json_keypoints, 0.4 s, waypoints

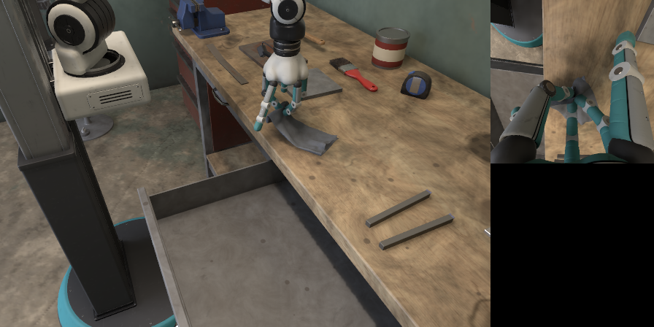R 461 -239 207, 0 0 -100, 70 -71 0, 3, tips 0 -9 142, 98 -32 142, 6 7 143, -6 8 143, -98 -32 141. Camera 67 -951 702, 29 72 -63, 92 -39 -3
{"arm": {"points": [461.2, -238.2, 327.0, 453.2, -230.6, 207.0, 469.1, -246.8, 207.0], "thumb": [0.0, -9.2, 142.1], "index": [97.8, -31.5, 141.5], "middle": [5.5, 7.3, 143.3], "ring": [-5.8, 7.6, 142.9], "little": [-98.2, -32.0, 141.2]}}

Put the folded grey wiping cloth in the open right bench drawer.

{"arm": {"points": [467.0, -253.9, 355.2, 459.9, -247.3, 235.1, 473.9, -261.5, 235.2], "thumb": [0.0, -1.3, 138.2], "index": [99.1, -32.3, 140.7], "middle": [0.6, 1.3, 139.2], "ring": [-1.8, 1.7, 138.8], "little": [-99.6, -32.4, 140.6]}}
